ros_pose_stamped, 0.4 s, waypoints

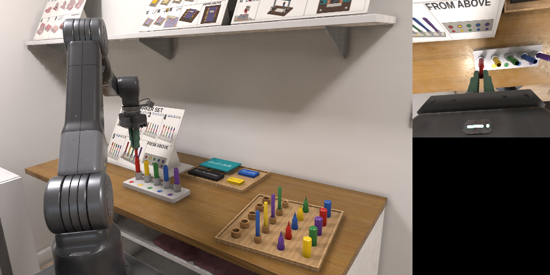R 521 391 164, 0 0 -100, 0 -100 0, 9. Base. Camera -267 -615 529, 74 61 -27, 63 -78 -4
pose: {position: {x: 0.5214, y: 0.3910, z: 0.1644}, orientation: {x: -1.000, y: -0.002, z: 0.002, w: 0.000}}
gripper: {position: 0.0090}
base: {forward: 0.0000, left: 0.0000, turn_left: 0.000}

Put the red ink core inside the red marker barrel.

pose: {position: {x: 0.5215, y: 0.3920, z: 0.1537}, orientation: {x: -1.000, y: -0.002, z: 0.002, w: 0.001}}
gripper: {position: 0.0068}
